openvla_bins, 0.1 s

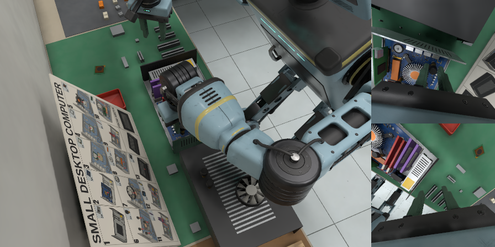R -93 -266 959, 3 51 86, -96 -21 16, 43. L -9 8 909, 2 51 86, -89 41 -22, 23. Base. Camera 1641, -2 -51 -86

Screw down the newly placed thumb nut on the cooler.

128 128 128 128 128 128 99 128 128 128 128 107 91 53 128 128 128
